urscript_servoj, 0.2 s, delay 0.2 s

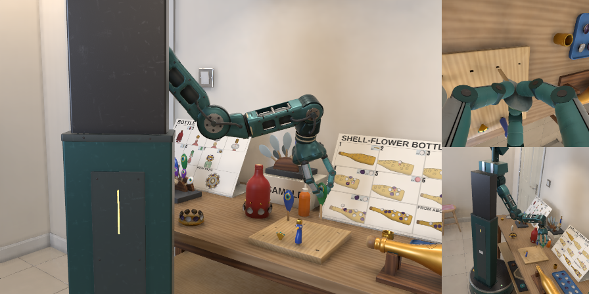R joints 93 33 73 23 -104 69, 57 -528 127, -26 -31 -92, -89 -29 35, 7, tips 0 -11 150, 9 5 150, -12 7 152. Torso joints 693. Base. Camera -1009 -168 424, 99 -6 -16, -6 -100 2
servoj([1.6267, 0.5827, 1.2783, 0.4015, -1.8073, 1.2000])
rq_move(243)
set_thumb([0.000, -0.011, 0.150])
set_index([0.009, 0.005, 0.150])
set_middle([-0.012, 0.007, 0.152])
set_torso([0.693])
set_base([0.000, 0.000, 0.0000])

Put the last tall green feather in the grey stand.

servoj([1.6171, 0.5574, 1.4936, 0.5144, -1.9447, 1.3644])
rq_move(255)
set_thumb([-0.001, -0.003, 0.146])
set_index([-0.004, 0.001, 0.143])
set_middle([0.009, -0.005, 0.140])
set_base([0.000, 0.000, -0.0002])
